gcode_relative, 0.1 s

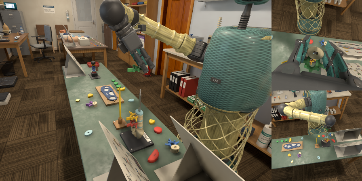R 679 -98 1134, -52 22 -83, 37 93 1, 45. Base. Camera 1103 365 1316, -57 -70 -44, -78 62 3

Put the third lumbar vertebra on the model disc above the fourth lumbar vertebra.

G91 G1 X3.5 Y1.0 Z-16.3 A0.1 B0.0 C2.6 S34.9
